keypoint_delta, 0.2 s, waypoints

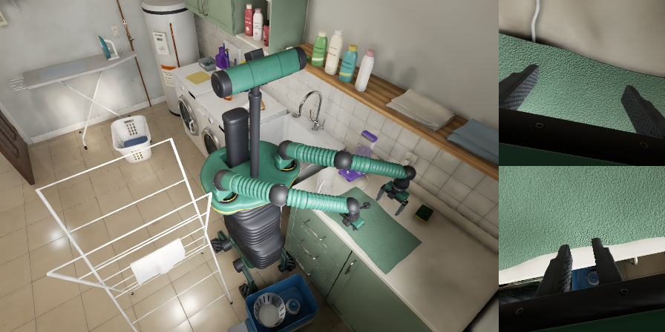R 505 1198 740, 31 93 20, 55 0 -83, 28. L 738 1216 874, 0 100 0, 55 0 -83, 110. Base. Camera 2173, -1 72 70, 100 1 0

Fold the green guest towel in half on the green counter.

R506512499483499534523499470 L500509499483499522515499478 B500500500
